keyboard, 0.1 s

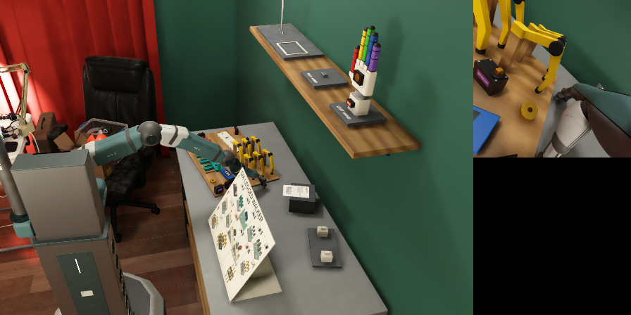R 67 1248 1506, 1 100 2, 97 -1 26, 96, tips 8 -17 119, 21 112 121, 4 112 122. Base. Camera 1258, 0 58 81, 100 0 0

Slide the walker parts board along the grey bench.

> a3 w7 thumb 2 0 0
